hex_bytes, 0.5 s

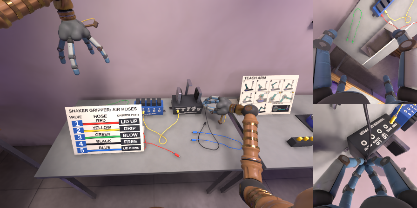R 368 677 705, -61 42 67, -22 -90 36, 9, tips 0 -17 178, 17 5 177, 0 11 174, -12 -1 174. L -362 304 633, 0 100 0, 100 0 4, 195, tips 0 110 179, 110 0 179, 0 -110 179, -110 0 179. Base. Camera 781, 0 70 72, 100 0 0

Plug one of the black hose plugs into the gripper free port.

80B7E281C800800800FFF800800800800800800800800800800800800800800800800800800000800800800800800800800800800800800800800800800
